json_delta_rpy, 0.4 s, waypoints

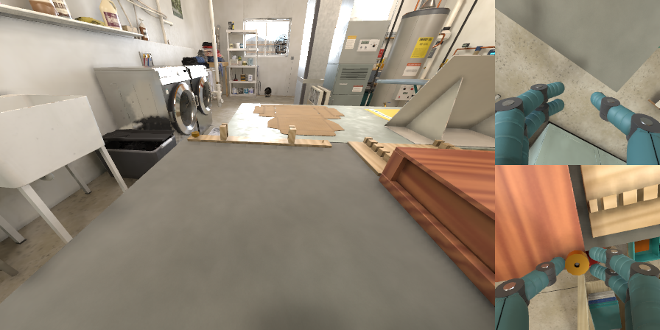R 91 -758 112, 0 1 -100, 70 -71 -1, 28, tips 0 -23 146, 12 22 147, -12 23 147. L 436 173 111, 0 0 -100, -100 8 0, 31, tips 0 25 146, 12 -23 146, -12 -24 147. Base. Head -30 32. Camera 186 -45 249, 73 -42 -53, -50 -87 0

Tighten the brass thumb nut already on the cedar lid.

{"right": {"position": {"x": -0.6, "y": 0.5, "z": 0.6}, "grip": 0.05, "thumb": {"thumb_x": 0.0, "thumb_y": 2.0, "thumb_z": -0.8}, "index": {"index_x": 0.0, "index_y": -8.4, "index_z": 0.1}, "middle": {"middle_x": 0.0, "middle_y": -10.1, "middle_z": -0.9}}, "left": {"position": {"x": 0.0, "y": -0.1, "z": 0.3}, "thumb": {"thumb_x": 0.0, "thumb_y": -0.1, "thumb_z": 0.0}, "index": {"index_x": 0.0, "index_y": 0.0, "index_z": 0.1}, "middle": {"middle_x": 0.0, "middle_y": 0.1, "middle_z": -0.1}}, "base": {"forward": 0.1, "left": -0.2, "turn_left": -0.1}, "head": {"pan": 0.1, "tilt": 0.0}}
